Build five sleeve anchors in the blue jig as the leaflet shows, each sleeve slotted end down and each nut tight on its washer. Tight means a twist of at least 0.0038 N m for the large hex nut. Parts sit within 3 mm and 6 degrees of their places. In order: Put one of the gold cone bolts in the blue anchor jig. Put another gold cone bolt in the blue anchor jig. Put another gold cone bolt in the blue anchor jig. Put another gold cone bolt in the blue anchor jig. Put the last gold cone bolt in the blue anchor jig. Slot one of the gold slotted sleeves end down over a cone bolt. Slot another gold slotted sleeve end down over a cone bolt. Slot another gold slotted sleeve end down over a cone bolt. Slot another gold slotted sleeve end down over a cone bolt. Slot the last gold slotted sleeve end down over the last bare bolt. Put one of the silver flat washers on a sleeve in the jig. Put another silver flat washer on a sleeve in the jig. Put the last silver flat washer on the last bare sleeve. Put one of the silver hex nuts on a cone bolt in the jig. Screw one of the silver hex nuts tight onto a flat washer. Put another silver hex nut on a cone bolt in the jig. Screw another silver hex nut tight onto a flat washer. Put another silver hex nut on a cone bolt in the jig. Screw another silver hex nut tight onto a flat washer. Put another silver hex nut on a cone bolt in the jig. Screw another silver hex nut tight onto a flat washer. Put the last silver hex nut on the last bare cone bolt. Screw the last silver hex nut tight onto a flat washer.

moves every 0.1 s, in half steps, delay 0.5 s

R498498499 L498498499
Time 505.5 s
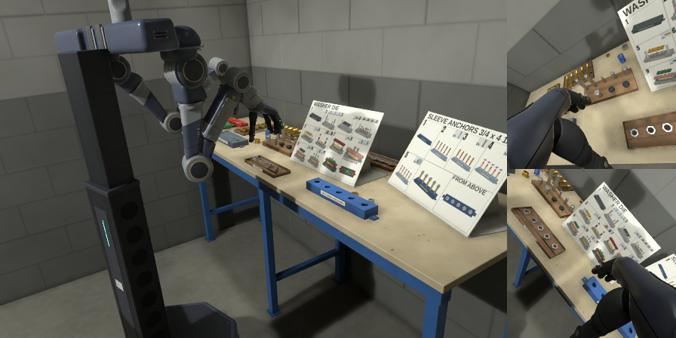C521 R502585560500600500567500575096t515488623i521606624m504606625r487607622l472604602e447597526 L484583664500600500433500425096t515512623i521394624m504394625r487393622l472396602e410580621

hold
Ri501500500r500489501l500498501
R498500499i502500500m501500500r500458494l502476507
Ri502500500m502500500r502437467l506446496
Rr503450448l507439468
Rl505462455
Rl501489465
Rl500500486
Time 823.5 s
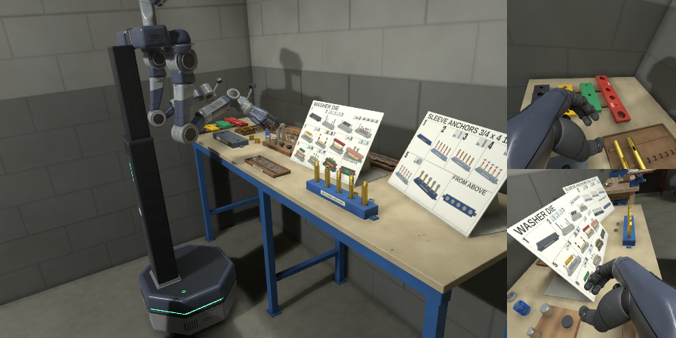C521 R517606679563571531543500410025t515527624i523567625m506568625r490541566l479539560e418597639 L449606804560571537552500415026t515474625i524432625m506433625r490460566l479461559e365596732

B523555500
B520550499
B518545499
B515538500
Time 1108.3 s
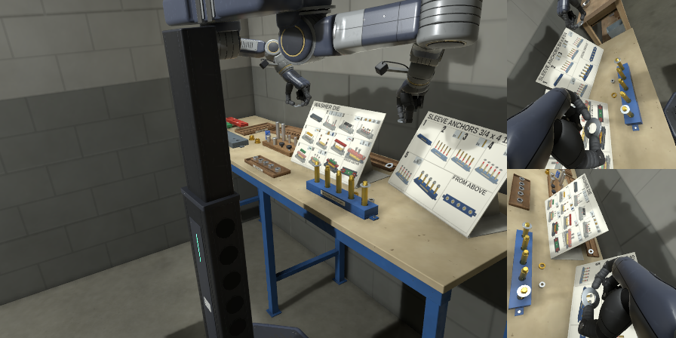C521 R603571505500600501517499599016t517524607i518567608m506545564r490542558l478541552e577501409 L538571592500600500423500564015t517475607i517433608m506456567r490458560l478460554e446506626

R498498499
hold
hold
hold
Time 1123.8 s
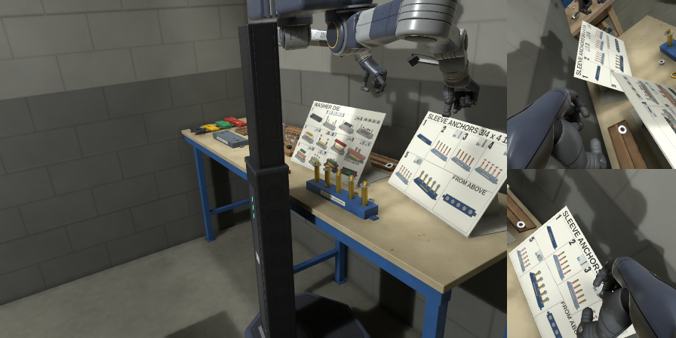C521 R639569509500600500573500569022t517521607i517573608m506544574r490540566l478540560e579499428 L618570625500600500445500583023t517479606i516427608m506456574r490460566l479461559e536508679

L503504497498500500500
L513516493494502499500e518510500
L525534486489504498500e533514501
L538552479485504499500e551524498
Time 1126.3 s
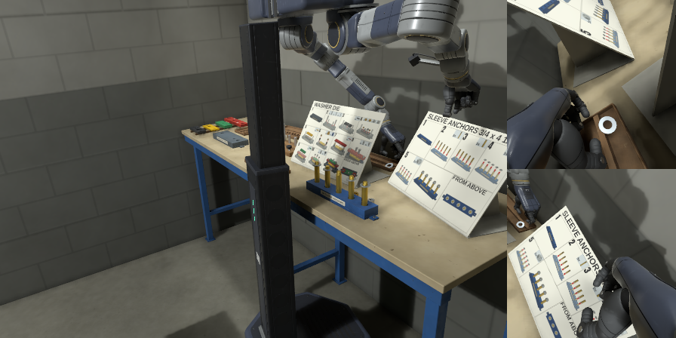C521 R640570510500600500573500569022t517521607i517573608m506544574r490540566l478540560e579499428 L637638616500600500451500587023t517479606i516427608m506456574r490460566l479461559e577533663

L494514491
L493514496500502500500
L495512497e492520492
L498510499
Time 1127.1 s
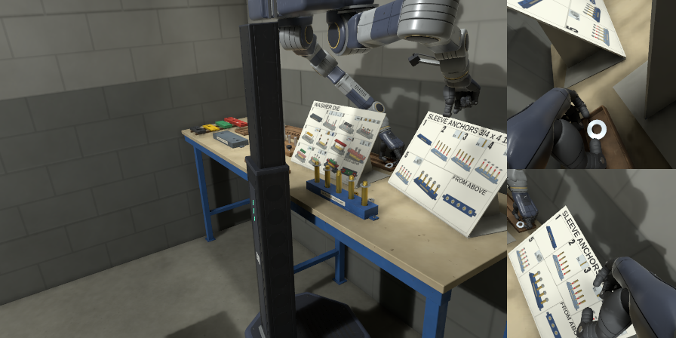C521 R640569509500600500573500569022t517521607i517573608m506544574r490540566l478540560e579499428 L635644613500600500453500588023t517479606i516427608m506456574r490460566l479461559e575540661

hold
hold
hold
hold
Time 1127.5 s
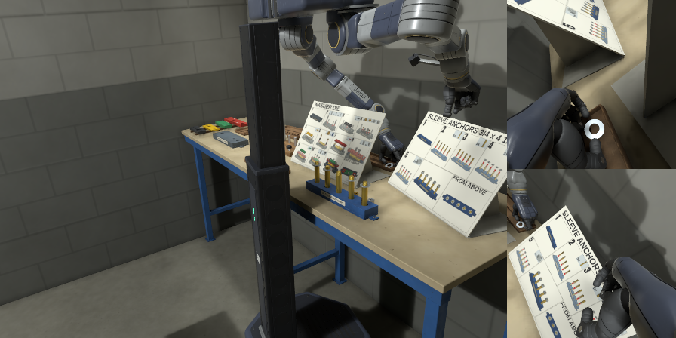C521 R640570509500600500573500569022t517521607i517573608m506544574r490540566l478540560e579499428 L635645612500600500453500588022t517479606i517427608m506456574r490460566l479461559e573543660

L499498502
hold
hold
L498500500
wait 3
L498502499
hold
L496504499
hold
L496506499
Li500499501
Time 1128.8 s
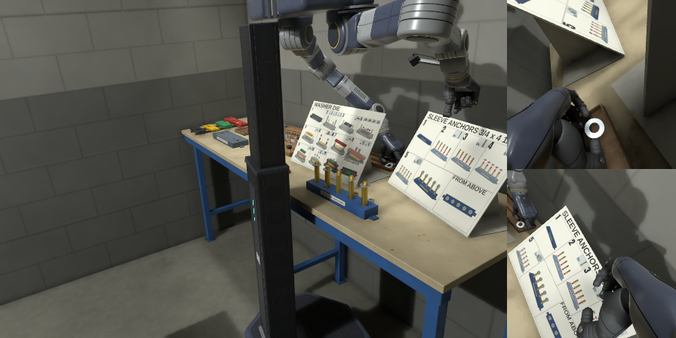C521 R640570509500600500573500569022t517521607i517573608m506544574r490540566l478540560e579499428 L635645613500600500453500588023t517479606i516427608m506456574r490460566l479461559e573543660

L496506499502502500500
hold
Lt500495500i500504501
hold
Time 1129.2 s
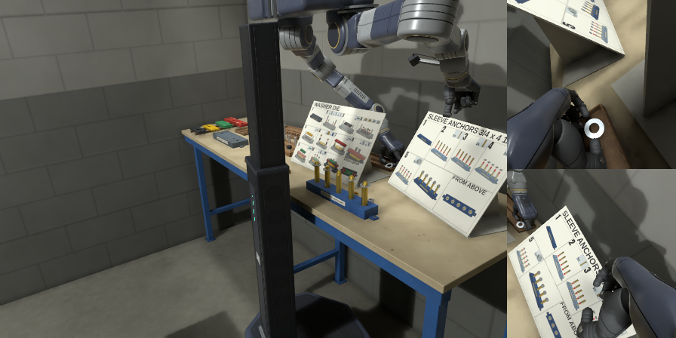C521 R640570509500600500573500569022t517521607i517573608m506544574r490540566l478540560e579499428 L635646613500600500453500588022t517479606i517427607m506456574r490460566l479461559e572544660

hold
Lt500498500i500504501
Lt500498500i500504501
L493506504i500504501
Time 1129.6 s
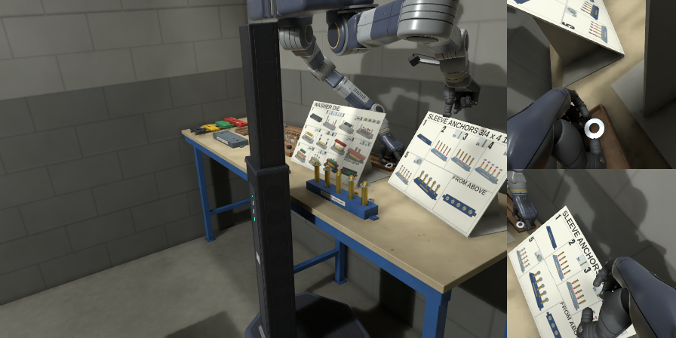C521 R640570509500600500573500569022t517521607i517573608m506544574r490540566l478540560e579499428 L635646613500600500453501589022t517479606i517428607m506456574r490460566l479461559e572544660

Lt501498500i500499500
Lt500501500i500501500r500500499
Lt500499499i501504499m500500497r500500497l500499498
Ll501500497
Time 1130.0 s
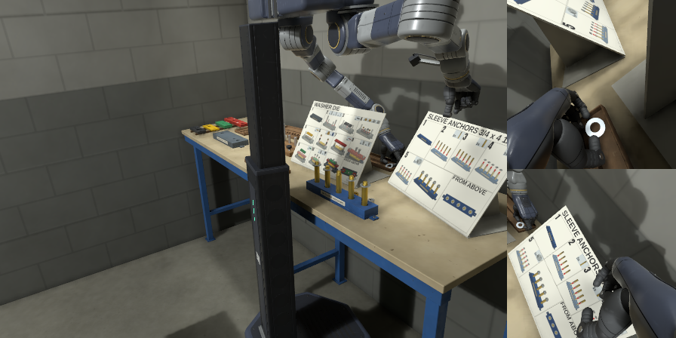C521 R640570509500600500573500569022t517521607i517573608m506544574r490540566l478540560e579499428 L635646612500600499453501588016t517474606i517430607m506456574r490460566l479461559e572544660

Lt500497499m500500497r500500497l501499497
Lm500500497r500500497l501499498
Lm500500497r500500497l500500498
Lm500500497r500500497l500500498
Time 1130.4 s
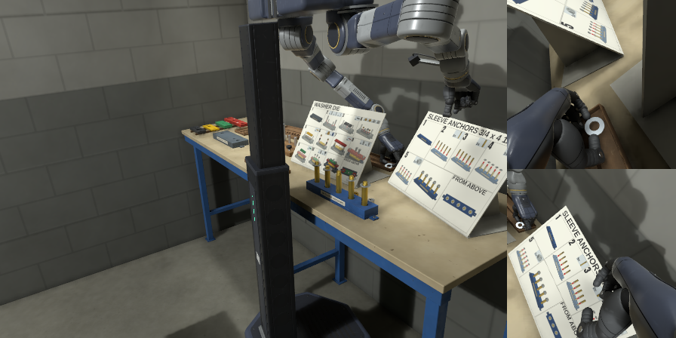C521 R640570509500600500573500569022t517521607i517573608m506544574r490540566l478540560e579499428 L635646613500600500454500589014t517473606i517432607m506456574r490460566l479461559e572544660

Lm500500497l500500498
hold
Li500504499m500499498r500499498l500499498
hold
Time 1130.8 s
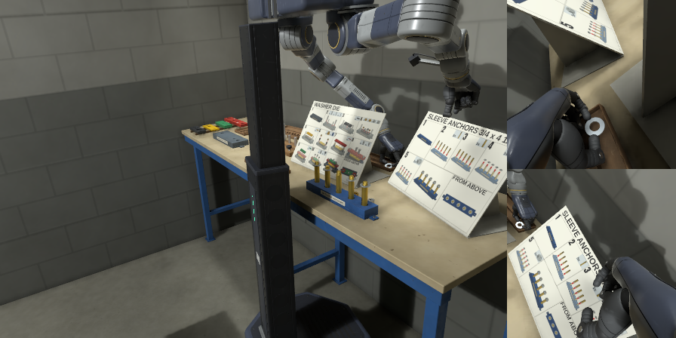C521 R640570509500600500573500569022t517521607i517573608m506544574r490540566l478540560e579499428 L635646612500600500454500589014t517474606i518433607m506456570r490460562l479460556e572544660

L496502501
L496500501m500500499r499498499
L494500501
L494500501500502500500i500502500
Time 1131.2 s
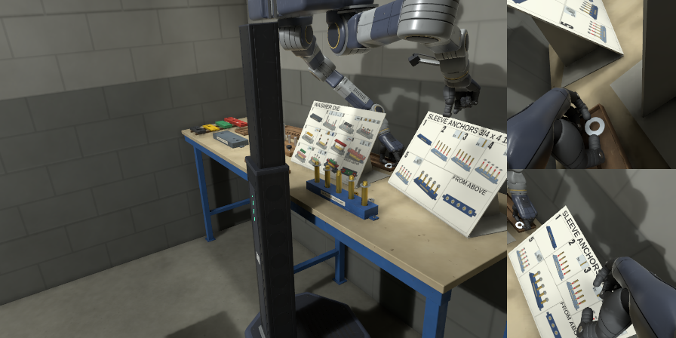C521 R640570509500600500573500569022t517521607i517573608m506544574r490540566l478540560e579499428 L635646613500600500454500589014t517473606i518433607m506456566r490460559l479460553e572544660

L493500504499504502500i500500501m500500501r500500501l500500501
L493500506499504502500i500500501m500501502r500500502l500501502
L493500506499504502500t500499500i500501501m500501503
L493500506499504502500r500500502
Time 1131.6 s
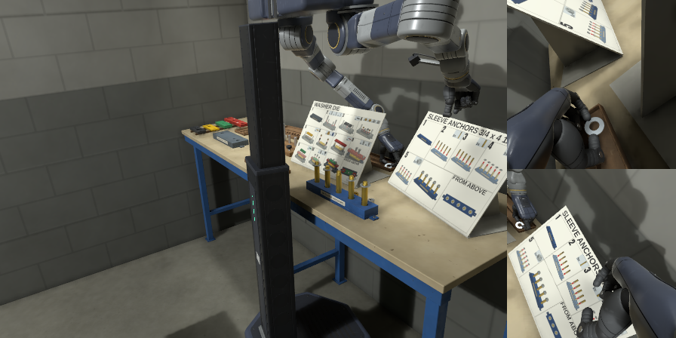C521 R640570509500600500573500569022t517521607i517573608m506544574r490540566l478540560e579499428 L634646613500600500454500589012t517472606i518436606m506455565r490459558l478459552e572544660

L494502508500504500500t500498500i500502500l501500501
L494502508500504500500i500502500l501500500
L495502505499504502500t501497500i501503500m500499499r500500499
L496502501i501503499m500499498r500500498l500499499
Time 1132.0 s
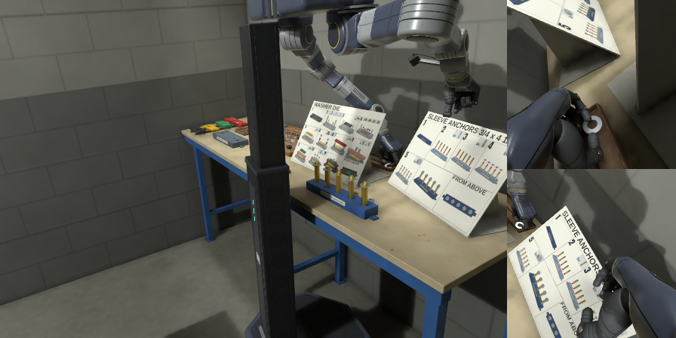C521 R640569509500600500573500569022t517521607i517573608m506544574r490540566l478540560e579499428 L633646613499600499456500590009t517471605i518437606m506456565r490458558l478459553e572544660

L496504501t500497499i500503499l500499499
Lt500497499l500499499
L498500500i500502500m500500499r500499499l500500499
L498500500t500499502i500501502m500501509r500502508l501502507
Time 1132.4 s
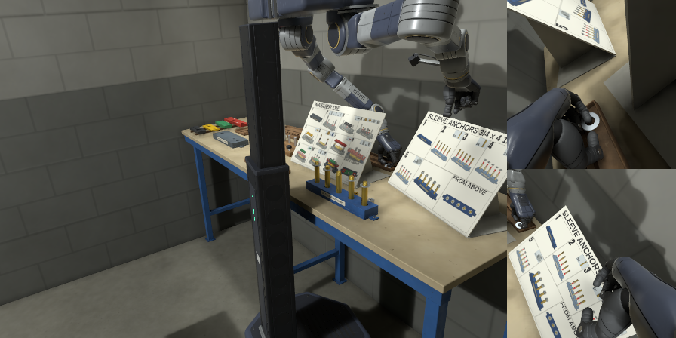C521 R640570509500600500573500569022t517521607i517573608m506544574r490540566l478540560e579499428 L632647615498600499459500591006t517469605i518439607m506456567r490458560l479460554e571545660

Lt500497502i500503502r500502508
Lt499510502i498489501
Lt499515501i498483499l500500501
Lt499513499i498481499
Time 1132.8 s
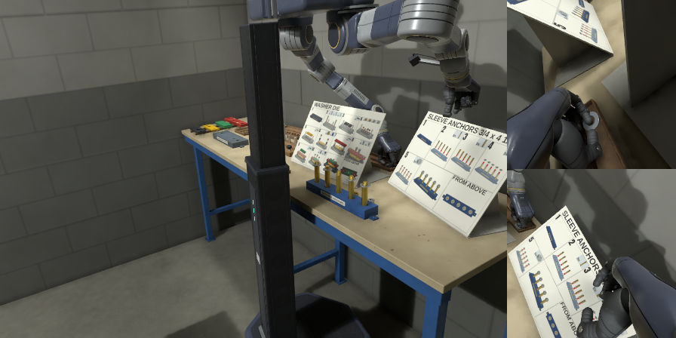C521 R640570509500600500573500569022t517521607i517573608m506544574r490540566l478540560e579499428 L632647615497600498460500592001t518465605i519442606m506455565r490458558l478459553e571545659

Lt499508500i499492500
Lt500503500i500499501
hold
hold
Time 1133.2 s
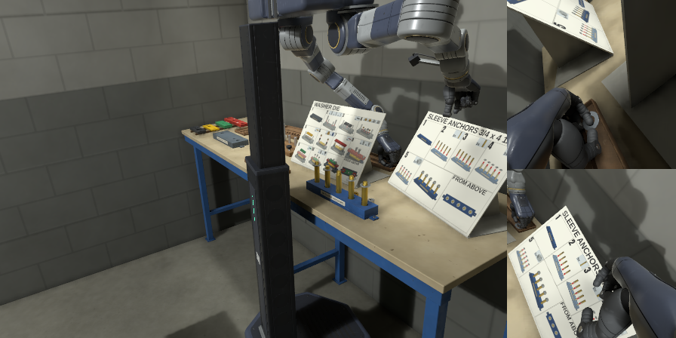C521 R640570510500600500573500569022t517521607i517573608m506544574r490540566l478540560e579499428 L632648615497600498460500592006t517469607i518438608m506457574r490460566l479461560e571546659

Li500501500
hold
hold
hold
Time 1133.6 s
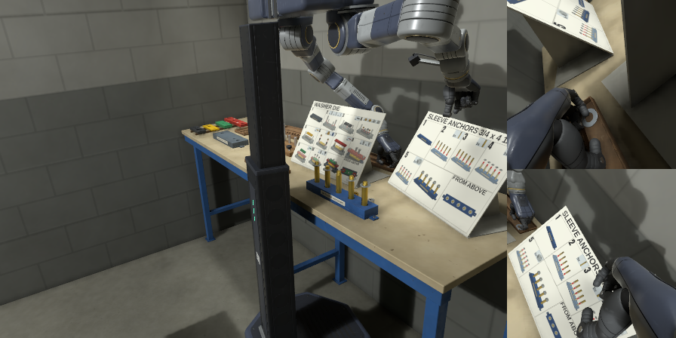C521 R640570510500600500573500569022t517521607i517573608m506544574r490540566l478540560e579499428 L632648615497600498460500592023t516479607i516426608m506456574r490460566l479461559e571546659

L497500503
L495500505
L495500505
L496502501
L496502501
L497502503
L497500505
L494500508
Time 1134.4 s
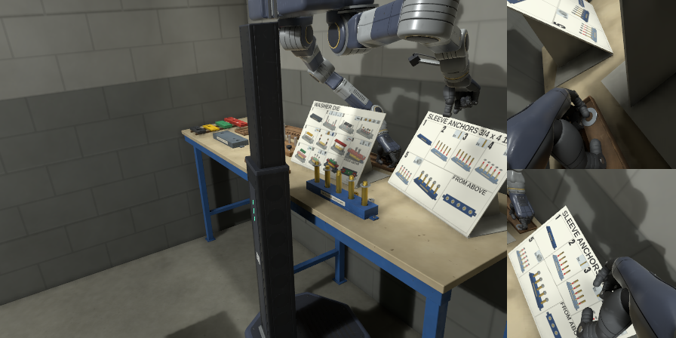C521 R640570509500600500573500569022t517521607i517573608m506544574r490540566l478540560e579499428 L631648616497600498460500592023t517480607i517427608m506456574r490460566l479461559e571546659

L492500510
L492500510
L494500510i500499500
L494500510
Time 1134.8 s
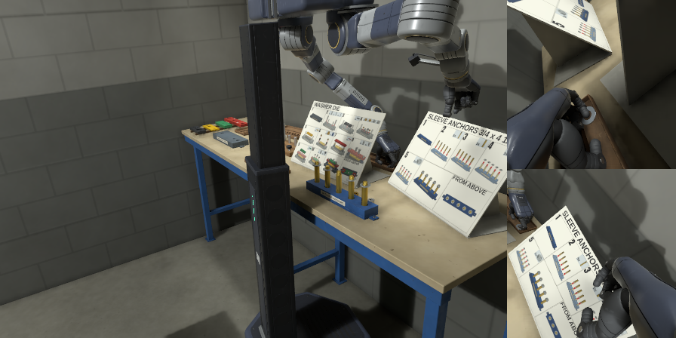C521 R640570509500600500573500569022t517521607i517573608m506544574r490540566l478540560e579499428 L631648616497600498460500592023t517480607i517427608m506456574r490460566l479461559e570546659

L494500510
L494500510
L494500508
L495500505i500501500
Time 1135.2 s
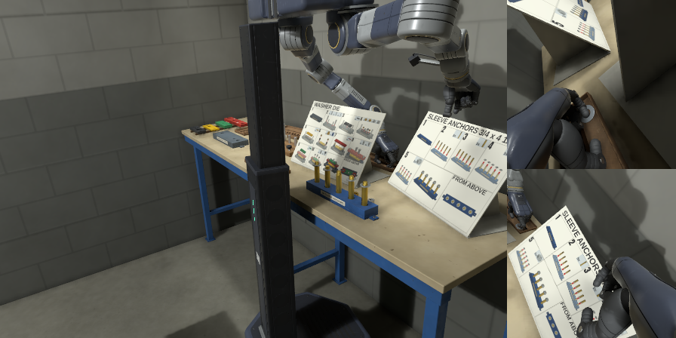C521 R640570509500600500573500569022t517521607i517573608m506544574r490540566l478540560e579499428 L630648618497600498460500592023t517480607i517427608m506456574r490460566l479461559e569546660

hold
L500498498
L499496496
L499492496e509488502
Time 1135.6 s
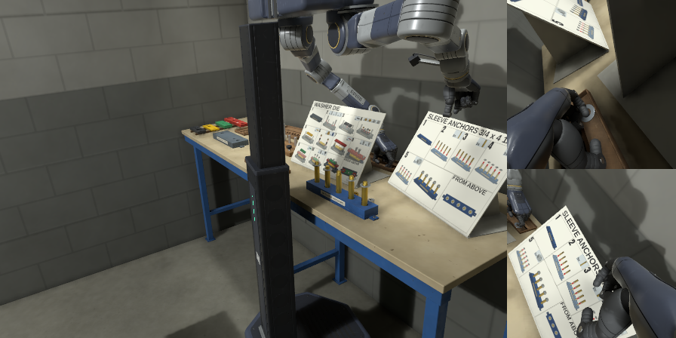C521 R640570509500600500573500569022t517521607i517573608m506544574r490540566l478540560e579499428 L629648620497600498460500592023t517480607i517426608m506456574r490460566l479461559e568546660

L500490498
L503490493
L502494489
L503496487
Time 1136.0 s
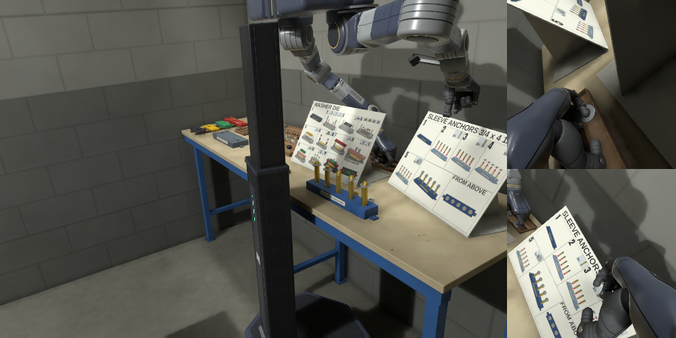C521 R640570510500600500573500569022t517521607i517573608m506544574r490540566l478540560e579499428 L629648620497600498460500592023t517480607i517427608m506456574r490460566l479461559e568546661

L505498486
L507498484
L507498484
L503498487
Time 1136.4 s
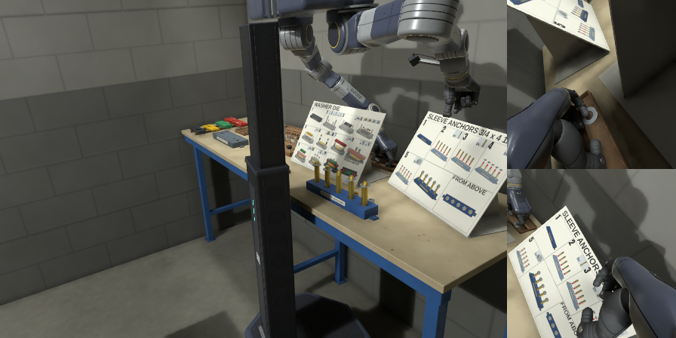C521 R640570510500600500573500569022t517521607i517573608m506544574r490540566l478540560e579499428 L630647619497600498460500592023t517480607i517427608m506456574r490460566l479461559e569544661

L502498491
hold
hold
hold
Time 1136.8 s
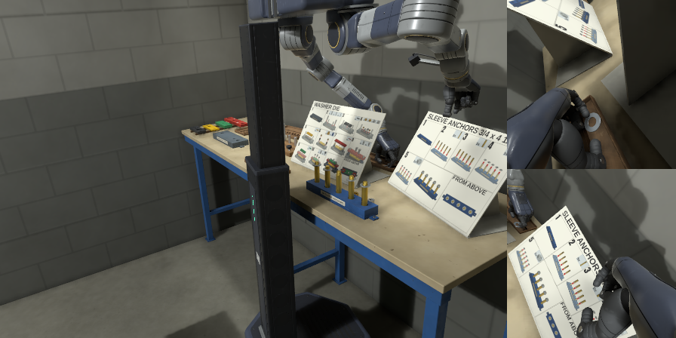C521 R640570510500600500573500569022t517521607i517573608m506544574r490540566l478540560e579499428 L631646616497600499460500592023t517480607i517427608m506456574r490460566l479461559e571544660

L498502500
hold
L498504499
L500506498
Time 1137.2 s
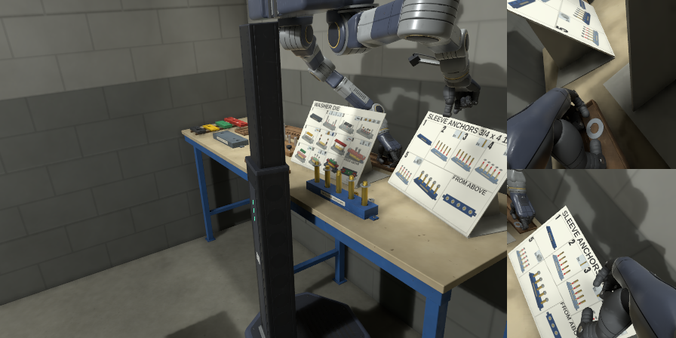C521 R640570509500600500573500569022t517521607i517573608m506544574r490540566l478540560e579499428 L632646614497600498460500592023t517480607i517427608m506456574r490460566l479461559e572544660

L500506498
L498508499
L498510499
L498512500
L498514500
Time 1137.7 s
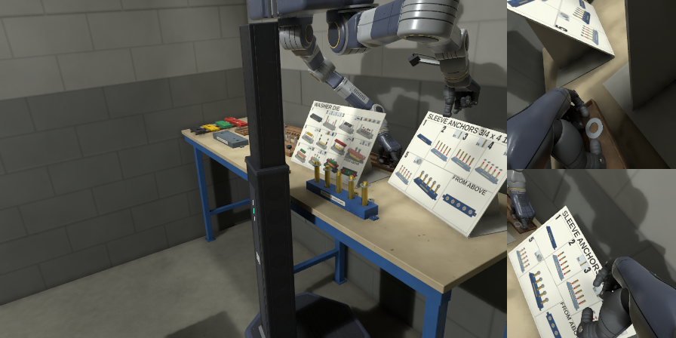C521 R640570510500600500573500569022t517521607i517573608m506544574r490540566l478540560e579499428 L632647614497600498460500592023t517480607i517427608m506456574r490460566l479461559e572545659

Li500498501
hold
Li500498502
Li499498502
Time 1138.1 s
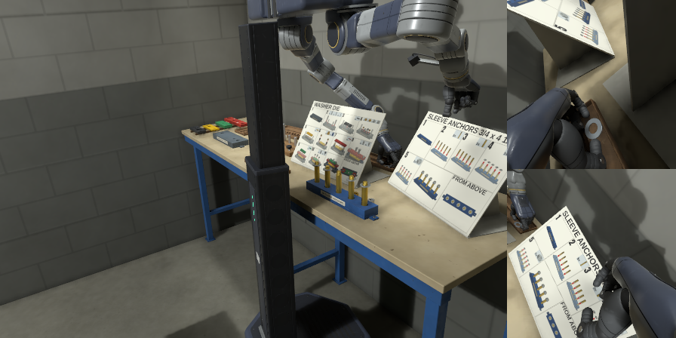C521 R639569509500600500573500569022t517521607i517573608m506544574r490540566l478540560e579499428 L632647614498600497460501591022t517480607i517428607m506456574r490460566l479461559e571546659

hold
Li499498502
L498510499
L498506499
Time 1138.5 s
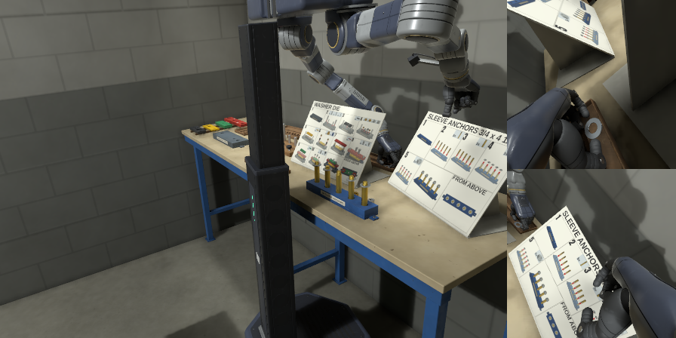C521 R639569510500600500573500569022t517521607i517573608m506544574r490540566l478540560e579499428 L632647614498600496460503592022t517480607i517427607m506456574r490460566l479461559e571547658

L498502500i499498502
L498498500
L496494501
L495492503
L492494510i500501499
L489498515
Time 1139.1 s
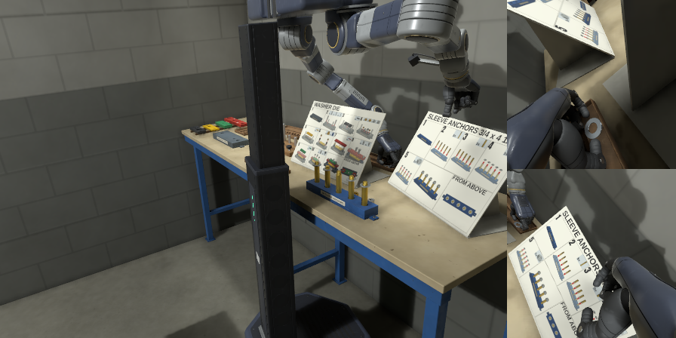C521 R640570510500600500573500569022t517521607i517573608m506544574r490540566l478540560e579499428 L632647614498600496460502592023t517480607i517427608m506456574r490460566l479461559e571547658

L490500517i500501499e499494504
L491500514i500501499
L493502514
L492504510
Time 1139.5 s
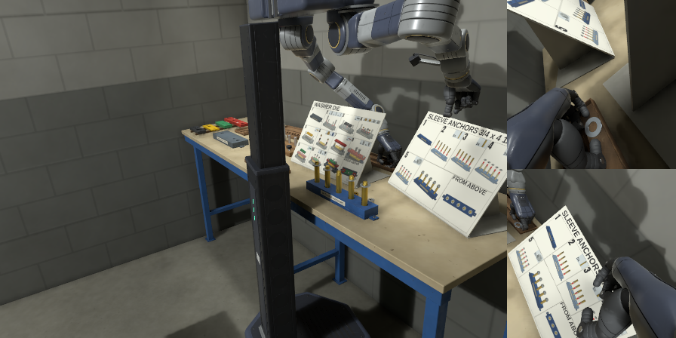C521 R640570509500600500573500569022t517521607i517573608m506544574r490540566l478540560e579499428 L632646614497600498460500592023t517480607i516425609m506456574r490460566l479461559e571545660

L495504505
L497504503
L498506500
L498506500
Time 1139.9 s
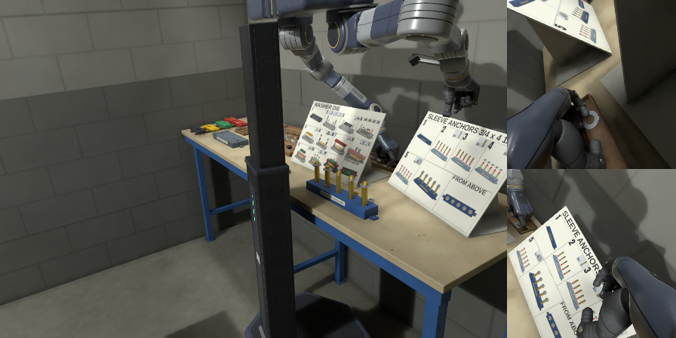C521 R640569510500600500573500569022t517521607i517573608m506544574r490540566l478540560e579499428 L630646618497600498460500592023t517480607i516426608m506456574r490460566l479461559e570544661

hold
L495500505
L494500510
L492500510
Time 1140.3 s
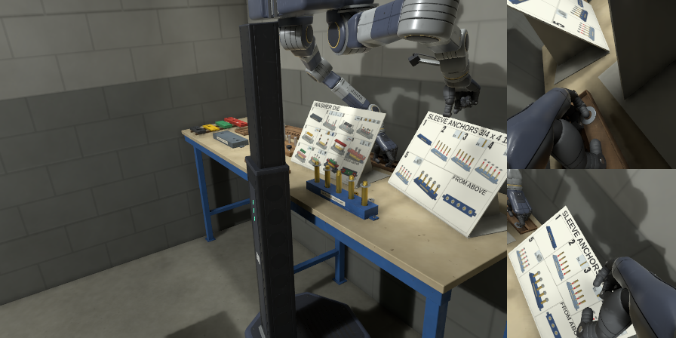C521 R640569510500600500573500569022t517521607i517573608m506544574r490540566l478540560e579499428 L629648619497600498460500592023t517480607i516427608m506456574r490460566l479461559e569545661

L490500511
L491500512
L493500512
L493500512
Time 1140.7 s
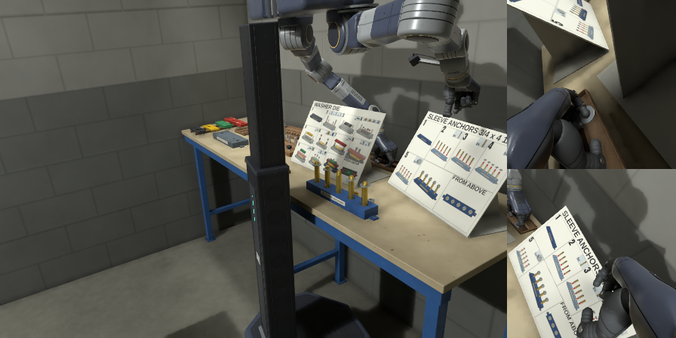C521 R640570509500600500573500569022t517521607i517573608m506544574r490540566l478540560e579499428 L629648620497600498460500592023t517480607i516427607m506456574r490460566l479461559e568546661

L493500512
L493500512
hold
hold
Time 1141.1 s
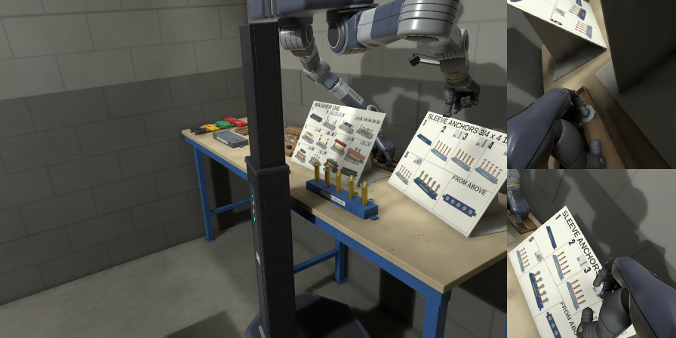C521 R640570510500600500573500569022t517521607i517573608m506544574r490540566l478540560e579499428 L628648622497600498460500592023t517480607i516427607m506456574r490460566l479461559e567546661

L500500498
L499498496
L499494496
L500490498
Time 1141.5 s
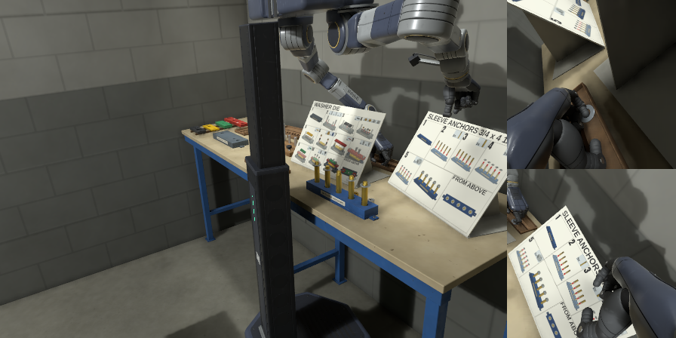C521 R640570509500600500573500569022t517521607i517573608m506544574r490540566l478540560e579499428 L627648624497600498460500592023t517480607i516427607m506456574r490460566l479461559e565546662

L501490496
L502492491
L505496486
L507498484
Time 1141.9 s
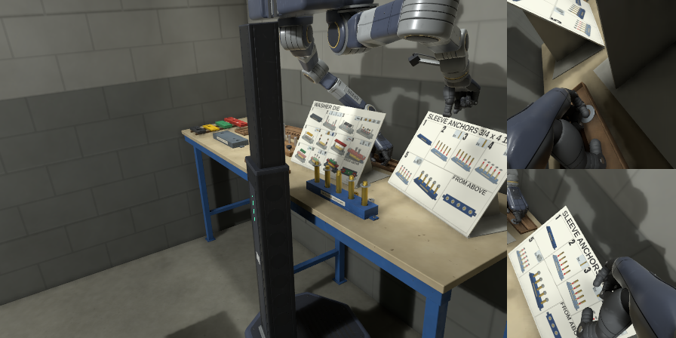C521 R640570510500600500573500569022t517521607i517573608m506544574r490540566l478540560e579499428 L627648624497600498460500592023t517480607i517427608m506456574r490460566l479461559e565546662

L507498484e518496496
L505498485
L504500489
L502500491
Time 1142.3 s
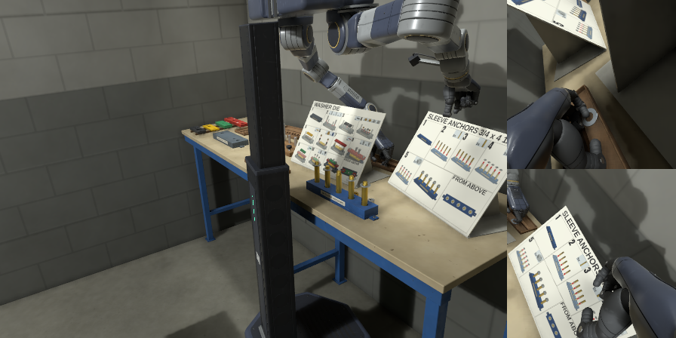C521 R640569510500600500573500569022t517521607i517573608m506544574r490540566l478540560e579499428 L627647623497600498460500592023t517480607i517427608m506456574r490460566l479461559e566545663

hold
hold
hold
hold
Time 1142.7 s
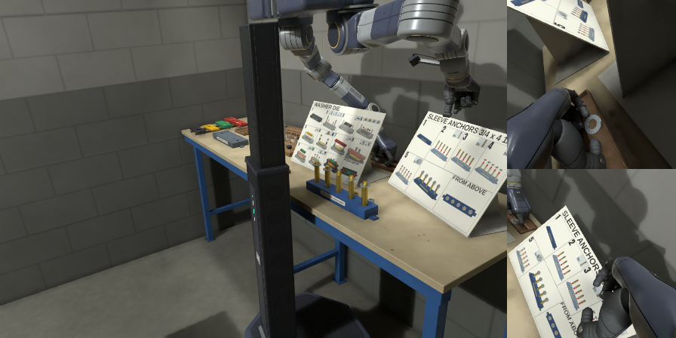C521 R640570509500600500573500569022t517521607i517573608m506544574r490540566l478540560e579499428 L629646619497600499460500592023t517480607i517427608m506456574r490460566l479461559e569544662

L500500498
L500504498
L500506498
L500506498
L500506498
L498506499
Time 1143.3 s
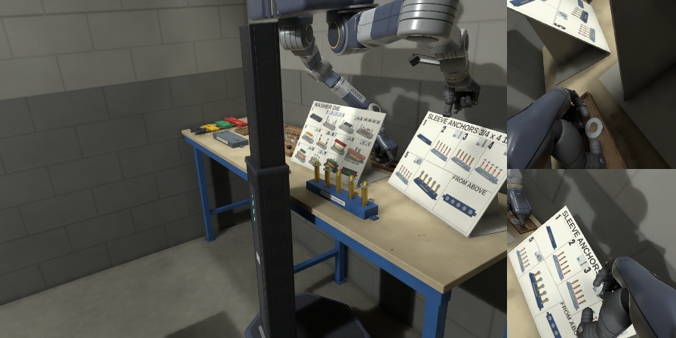C521 R640570510500600500573500569022t517521607i517573608m506544574r490540566l478540560e579499428 L630646619497600498460500592023t517480607i517427608m506456574r490460566l479461559e569544661

L498504500
L498504500
hold
hold
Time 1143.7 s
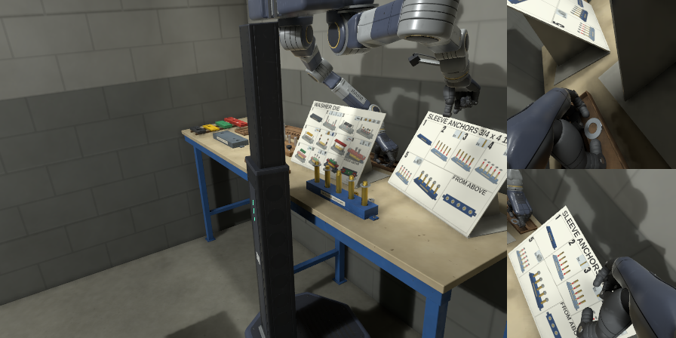C521 R640570510500600500573500569022t517521607i517573608m506544574r490540566l478540560e579499428 L630648618497600498460500592023t517480607i517427608m506456574r490460566l479461559e569545660

Lt500495500i500504501
hold
Li500505500
Lt501497500i501505500
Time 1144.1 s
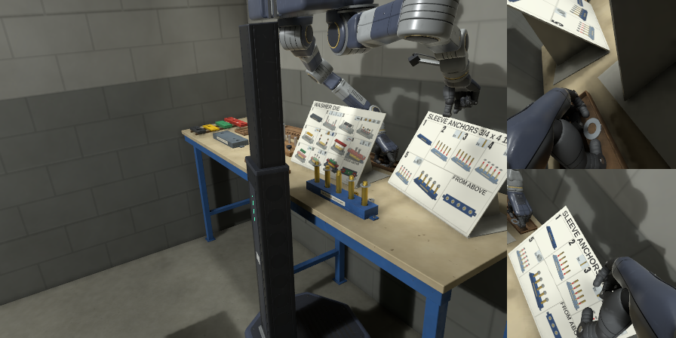C521 R640569509500600500573500569022t517521607i517573608m506544574r490540566l478540560e579499428 L630648618497600498460500592023t517480606i517427607m506456574r490460566l479461559e569546660

Li501505500
Lt500499500i500500501
Lt500500499i500502500m500500499r500500499
Lt500498499i500503499m500500497r500500497l500500497
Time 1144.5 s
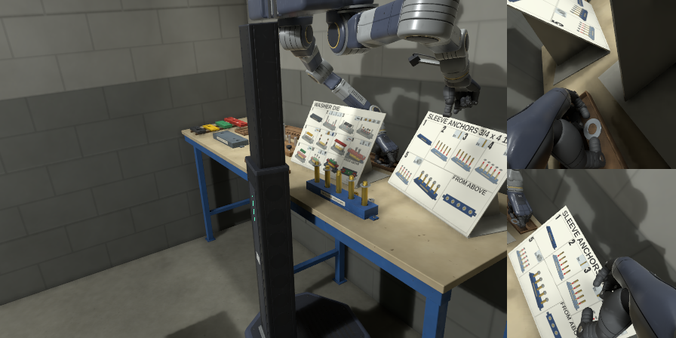C521 R640570509500600500573500569022t517521607i517573608m506544574r490540566l478540560e579499428 L630648618497600498460500592018t517476606i517430607m506456574r490460566l479461559e570546660

hold
Lt500497499i501505499m500500497r500500497
Lm500500497r500500497l501499498
L498502500m500500497l501499498
L498500500m500500497r500500497l500499498
hold
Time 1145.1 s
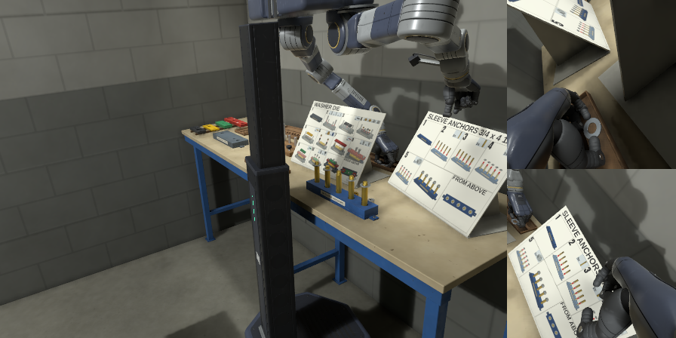C521 R640570509500600500573500569022t517521607i517573608m506544574r490540566l478540560e579499428 L630649618497600498460500592016t517476606i517432607m506456573r490460565l479461559e570546660

L496498501m500500497r500499498l500500498
L496496501
hold
L498496500m500499499r500499499l500499499
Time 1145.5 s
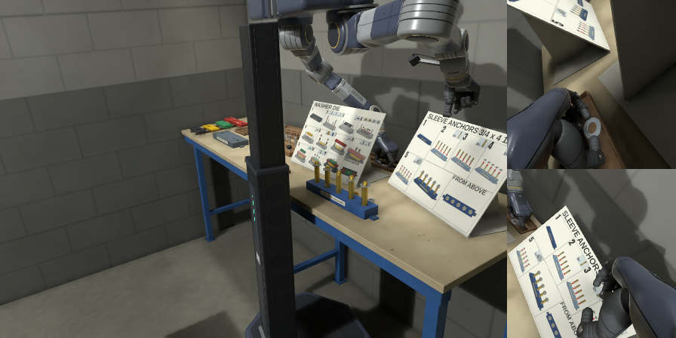C521 R640570509500600500573500569022t517521607i517573608m506544574r490540566l478540560e579499428 L630648618497600498460500592016t517475606i517432607m506456569r490460561l479460555e570546660

L498496500
hold
L498498500
hold
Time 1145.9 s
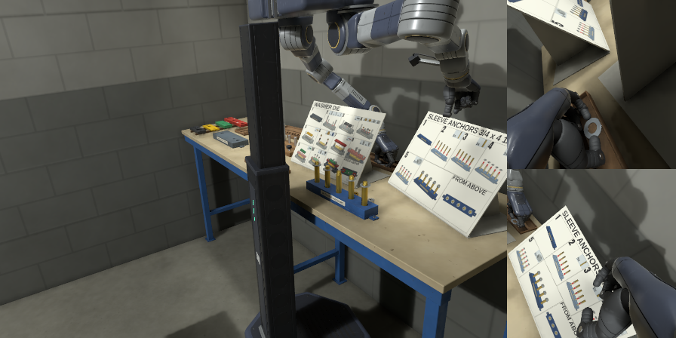C521 R640570510500600500573500569022t517521607i517573608m506544574r490540566l478540560e579499428 L630648618497600498460500592016t517475606i517432608m506456566r490459559l479460553e569546660

hold
L498498500
L498496500
L498492500
L498490500
L498490500
L498488499
